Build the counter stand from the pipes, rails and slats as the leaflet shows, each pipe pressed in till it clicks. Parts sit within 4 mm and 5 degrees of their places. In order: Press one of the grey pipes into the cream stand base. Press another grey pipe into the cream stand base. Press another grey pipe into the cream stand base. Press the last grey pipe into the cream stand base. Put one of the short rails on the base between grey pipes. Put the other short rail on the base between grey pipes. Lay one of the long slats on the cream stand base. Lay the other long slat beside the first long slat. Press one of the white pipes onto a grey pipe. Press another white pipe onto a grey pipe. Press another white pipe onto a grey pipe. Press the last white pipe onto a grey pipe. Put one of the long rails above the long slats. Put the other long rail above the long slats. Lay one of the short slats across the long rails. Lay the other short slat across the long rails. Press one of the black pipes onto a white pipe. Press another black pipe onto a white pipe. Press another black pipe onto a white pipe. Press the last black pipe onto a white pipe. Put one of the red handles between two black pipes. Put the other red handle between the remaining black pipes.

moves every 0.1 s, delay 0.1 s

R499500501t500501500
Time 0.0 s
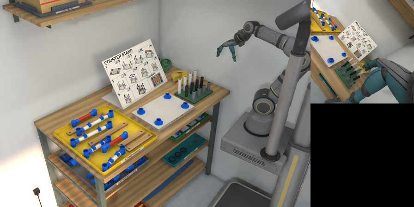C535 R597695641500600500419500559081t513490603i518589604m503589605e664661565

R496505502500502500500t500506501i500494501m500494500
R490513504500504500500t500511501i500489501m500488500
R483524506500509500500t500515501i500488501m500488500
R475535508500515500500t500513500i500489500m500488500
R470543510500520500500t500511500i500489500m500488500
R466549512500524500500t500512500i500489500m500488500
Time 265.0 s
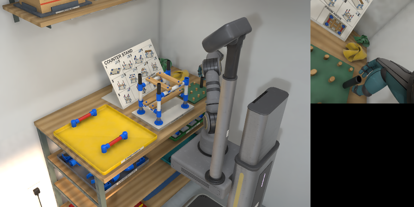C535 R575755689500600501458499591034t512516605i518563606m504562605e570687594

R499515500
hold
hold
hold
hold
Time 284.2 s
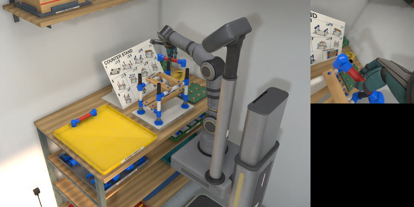C535 R525696639500600500552500586014t513526605i518552606m503553605e562666556

R524512526500523499500
R518517520501519500500
R511515512501512500500
hold
hold
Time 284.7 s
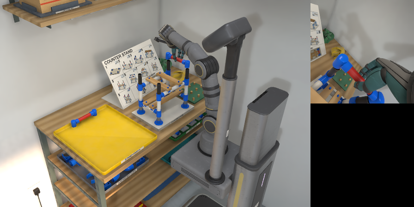C535 R532701646500600501570499571014t513526605i518552606m503553605e558668561

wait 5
R500500500
hold
hold
hold
R500500499
R500500498500501499500
R500502498
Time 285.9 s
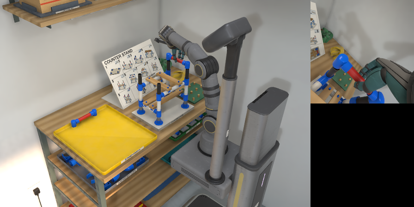C535 R532702646500600501571499571014t513526605i518552606m503553605e558668561

R500503498
R500505499
R500506499
R500507500
R500506500
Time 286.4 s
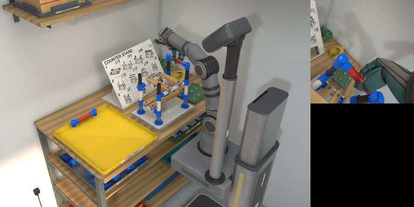C535 R532703646501600501571498570014t513526605i518552606m503553605e558668561

hold
hold
hold
hold
R500502501
R501504501
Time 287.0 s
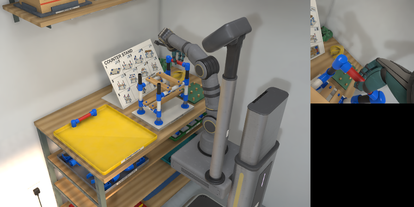C535 R532705645501600501571498570014t513526605i518552606m503553605e558668561

R501506500
R501507500t501517494i499487495m501494497
R500507500
R500507500
R500506501
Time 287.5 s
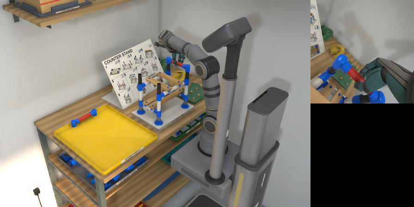C535 R532707645501600501571498570014t512526605i517552605m504553605e559668560

hold
hold
R500501500
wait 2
R500500501t502513496i500491497m500496499
Rt501505499i500497499m500499500
R500499501t500499500i500501500m500501500
R500498501t500499500i500501500m500501500
Rt500498500i500502500m500502500
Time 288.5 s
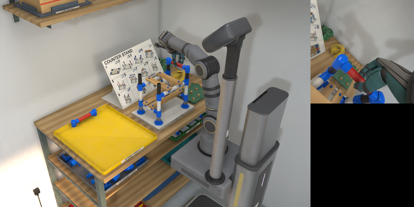C535 R532708645501600501571498570017t512524605i517553606m503554605e559668560

R500497501t500498500i500502500m500502500
R500494500t500494500i500506500m500505500
R500490500i500506500m500505500
R499487499t501496500
R499487499
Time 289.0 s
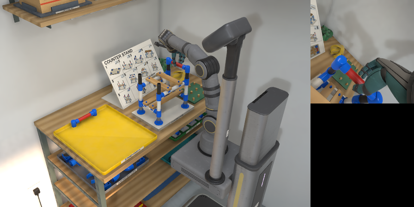C535 R532706645501600501571498570029t512518605i517560606m503559605e559668561

R499490499t501500500
hold
hold
R500499501
hold
hold
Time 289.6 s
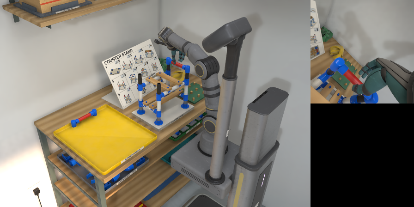C535 R532703645501600501571498570030t513518605i517560606m503560605e558668561

Rt500504500i500496500m500497500
R501500502499500500500t500507500i500494500m500495500
R502500502499499501500i500494500m500495500
Rt500506500i500494500m500495500
Rt500506500i500494500m500495500
Rt500506500i500494500m500495500
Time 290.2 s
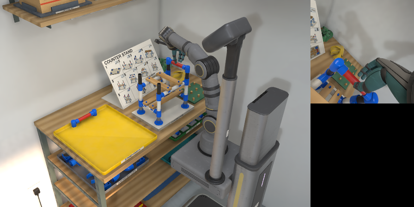C535 R532703645501600500571499571016t513525605i517553606m503554605e558668561

Rm500495500
R500500501t500505498i500496498m500498499
R500501501t501513496i500491497m500495498
R500503501t499500500i501500500m500498500
R500504501t499497501i500502501
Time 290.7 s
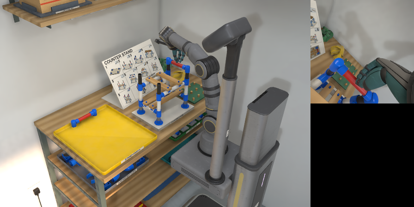C535 R532703646500600500571499571000t513536603i517545604m503548604e559668561

R500504501
R500504500
R500505500
R500505500
Rt501499500
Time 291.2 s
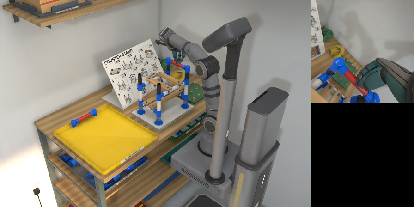C535 R532704646500600501571499571004t512531604i517547605m503548605e559668561

R500503501
hold
hold
Rt500499501
hold
hold
hold
Rm500498499
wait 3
Rt500498500
hold
Rm500498499
hold
R499503500
hold
Rt500500501
Rt501505499i500497499
Rt501506498i500496499
Rm500497499
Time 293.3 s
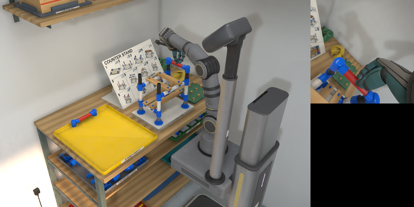C535 R532704646500600500571499571003t513532604i517546605m503549605e559668561

R500504501
Ri500498499m500496498
R500503501m500497499
R500503501499500500500
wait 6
R499493500500498500500t501503499i500499500m500499499
R495484498501496500500t500496500i500506501m500505500
R480477497502492500500t500487501i500514501m500511500
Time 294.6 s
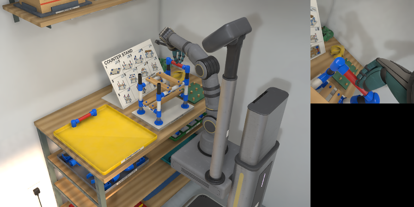C535 R532704646500600500570500571002t513532604i518546605m503548605e559668561

R462477495504487500500t500484502i500516501m500514501
R445491493505482500500t500487501
R434507491506480500500
R431519491506478500500
R430525492506478501500
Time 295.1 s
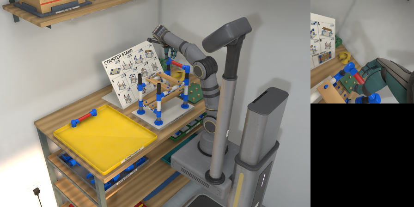C535 R519699644500600505558496582032t513517605i518562606m503562606e556669561

R431528493506477501500
R430529493506477501500
R428529492506477501500
R427529490507477501500
R428529489507478501500
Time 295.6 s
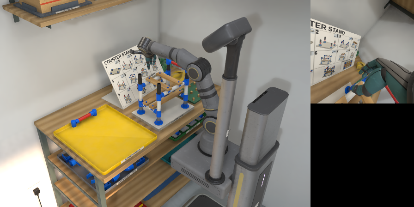C535 R489710640497599513528488595034t513516605i518562606m503562606e547672562

R429529487507478501500
R431530487506478501500
R433531487506477501500
R435531484506477501500
R436532481507477501500
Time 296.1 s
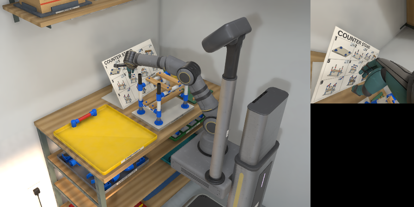C535 R463721636492598520500480598034t513516605i518562606m503562606e536678563

R437533477507477501500
R439534475507477501500
R441535471506477501500
R442536469506477501500
R443536465506477501500
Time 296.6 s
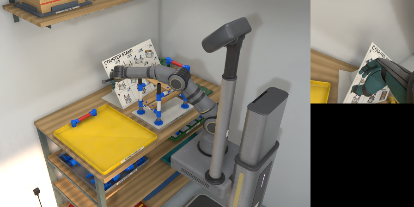C535 R441733628486596524474473593034t513516605i518562606m503562606e528685562

R443535463506477501500
R444535464507478501500
R444535465507478501500
R445534467506478501500
R448532470506479501500
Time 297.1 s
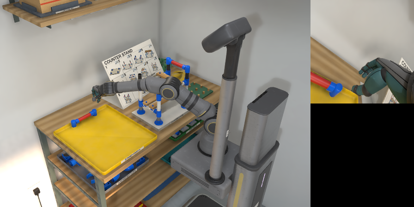C535 R417748613477594527447465577034t513516605i518562606m503562606e517699560

R458530476505483501500
R469529484504487501500
R482521491
hold
hold
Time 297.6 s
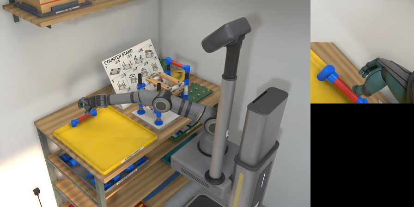C535 R403759604472592527433461563034t513516605i518562606m503562606e511714560

hold
hold
R500499501
hold
hold
hold
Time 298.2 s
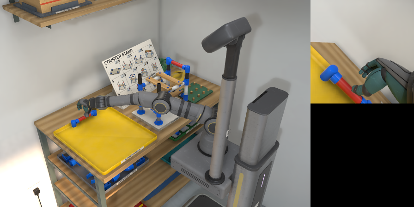C535 R402759604471592527433461563034t513516605i518562606m503562606e511714560

R502509500
R502519500500500499500
R502526501
R501527502
R501519502
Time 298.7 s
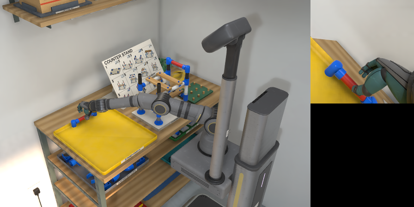C535 R403765604472592527433461563034t513516605i518562606m503562606e510716560

hold
hold
R501501500
hold
hold
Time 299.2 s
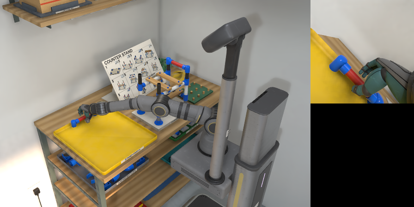C535 R403769605472592527432461563034t513516605i518562606m503562606e510718560

R500500501t500504500i500496500m500496500
Rt500506500i500493500m500494500
Rt500506500
Rt500506500i500493500m500494500
Rt500500499i500493500m500494500
Ri500493500m500494500
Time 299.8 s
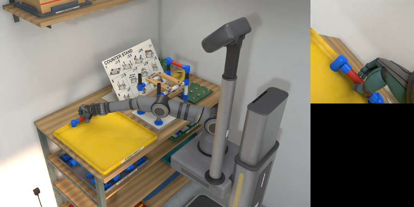C535 R403769605472592527433461563022t513520605i518554606m503555606e510719560

Rt500500499i500498499m500494499
Rt500504500i500497499m500499499
R501501500t501510499i500495498m500498499
Rt501516497i500491497m501496498
Rt501518495i499489496m501494497
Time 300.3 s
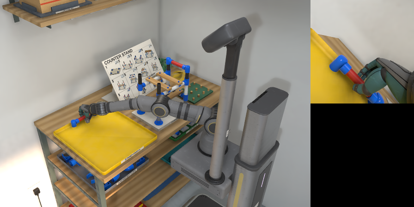C535 R402769605472592527433461563018t513521605i518550605m503552605e510719560

hold
R500499500t501517495i499488496m500493497
R500492500m500492497
R501483499
R501472499
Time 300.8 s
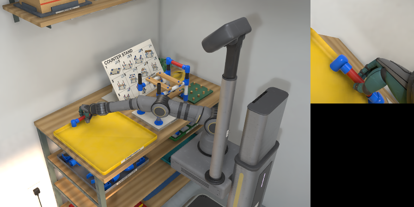C535 R403769604472592527433461563016t513522604i518550606m504552605e510719560

R502465499m500495498
R501472500
R501482501
hold
hold
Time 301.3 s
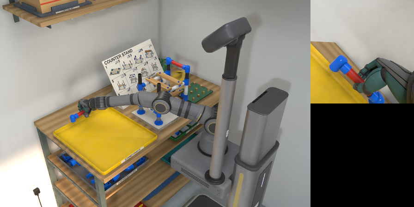C535 R403759604472592527432461563015t513522604i518549606m503550605e511714560

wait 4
R501499501
hold
hold
R501485501500496500500
R502471502500492501500
R505453504500486501500
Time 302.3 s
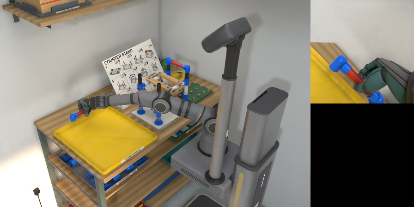C535 R403758604472592527432461562015t513522604i518549606m503550605e511713560

R510441504499480501500
R520434506499476500500
R531432506499474501500
R541433504500473501500t503517495m500496499e557452543
R548436501500472501500
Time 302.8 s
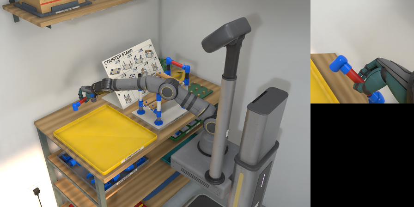C535 R408736606465592517418461542015t512523604i518549606m503550605e525693571

R552440500500471501500
R555443500500471501500
R557445500500471502500
R560447500499471502500
R563450501499471501500
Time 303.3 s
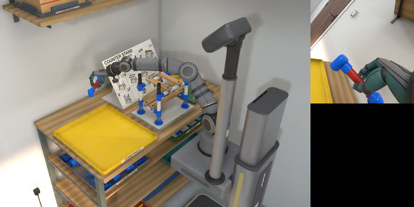C535 R427715607461592504409461511015t513523604i518549606m503550605e548686587

R567454502499471501500
R572460502499471501500
R576466502499471501500
R578474501498471501500
R578482500498471501500
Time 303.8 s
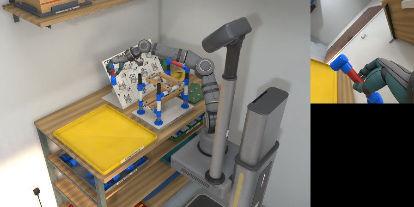C535 R450700607461591491411460481015t513523604i518549606m503550605e563688595

R578492501498471501500e538521516
R577499502499472500500e535523515
R574505502499473500500
R568509502499474500500
R555513501499478500500
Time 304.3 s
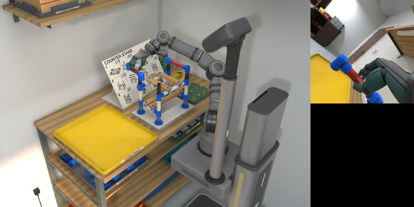C535 R481697607466591476425458448015t513523604i518549606m503550605e580696601

R541515501499484500500
R525513500499490499500
hold
hold
Rt501517494
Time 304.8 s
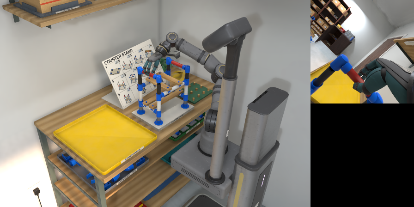C535 R494702607471591469435458436015t513523604i518549606m503550605e585700603

R501500501
hold
hold
R499500499501500503500
R498500498501501506500
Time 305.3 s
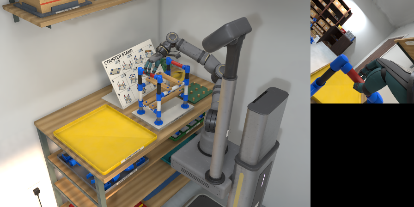C535 R495702607471591469436458436015t513523604i518549606m503550605e585701603

R498501498501501506500
R499502499
R499504499
R500505499
R501506500
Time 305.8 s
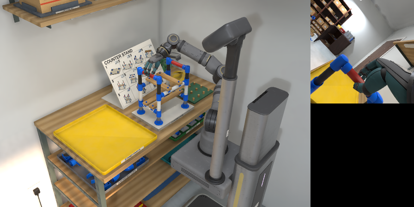C535 R494703606466589470438455436015t513523604i518549606m503550606e587702603

R501506500
hold
hold
hold
hold
